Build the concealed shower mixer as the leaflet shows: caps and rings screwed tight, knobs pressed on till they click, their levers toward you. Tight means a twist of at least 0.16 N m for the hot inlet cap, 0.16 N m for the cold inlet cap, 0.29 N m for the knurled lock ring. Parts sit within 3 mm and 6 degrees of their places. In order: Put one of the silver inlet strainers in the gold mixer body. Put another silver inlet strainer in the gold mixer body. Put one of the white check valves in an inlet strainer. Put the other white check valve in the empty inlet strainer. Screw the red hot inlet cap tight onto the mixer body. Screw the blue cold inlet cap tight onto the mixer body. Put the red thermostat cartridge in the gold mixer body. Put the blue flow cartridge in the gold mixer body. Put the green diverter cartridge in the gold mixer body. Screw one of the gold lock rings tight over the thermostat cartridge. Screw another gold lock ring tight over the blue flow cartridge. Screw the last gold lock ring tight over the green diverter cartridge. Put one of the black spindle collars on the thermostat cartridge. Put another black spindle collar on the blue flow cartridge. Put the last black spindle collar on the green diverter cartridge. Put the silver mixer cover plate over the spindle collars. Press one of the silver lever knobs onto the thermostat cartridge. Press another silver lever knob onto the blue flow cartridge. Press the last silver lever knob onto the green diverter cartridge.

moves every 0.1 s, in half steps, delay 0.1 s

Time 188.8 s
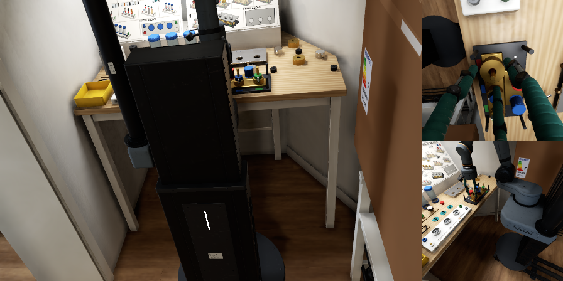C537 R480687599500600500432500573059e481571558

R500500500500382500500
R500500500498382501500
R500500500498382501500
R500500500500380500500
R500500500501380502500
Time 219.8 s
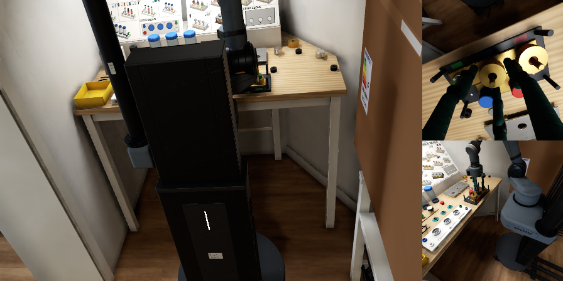C537 R498691597500600500411500455058e499575555

R500500500500382500500
R501500502500382500500
R500500500500382500500
R500500500500382500500
R499500498500390500500
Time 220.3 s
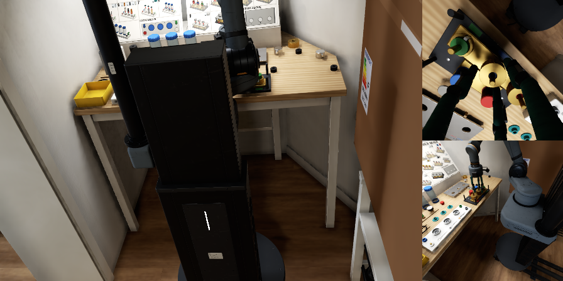C537 R498691596500600500512500401058e500576554

R501500497500406500486
R502500499500444500500
hold
hold
hold
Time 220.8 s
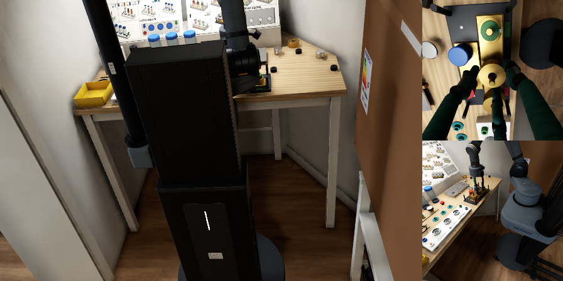C537 R499691596500600500554500416051e500576554

hold
R499500498500500500493
R499500498500500500504
hold
hold
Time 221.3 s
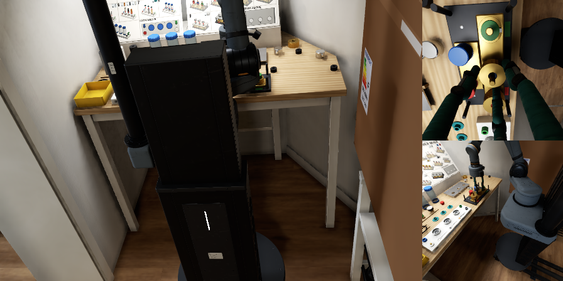C537 R499691596500600500554500416050e500576554

R500500500500542500500e503504498
R500500500500582500500
R500500500500604500500
R500502500500614500500
R500502500500618500500
